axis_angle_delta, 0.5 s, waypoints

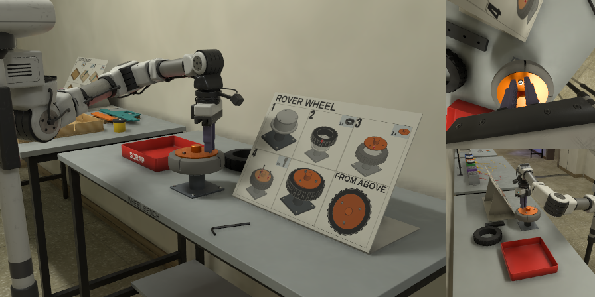R 598 -264 125, 1 0 -100, -84 -53 0, 16. Base. Camera -200 -1178 438, 66 71 -25, 73 -68 0

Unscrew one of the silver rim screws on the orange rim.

position: 0.0 0.0 -0.1; rotation: 0.00 0.00 -1.00 64.2
base: 0.0 0.0 0.0
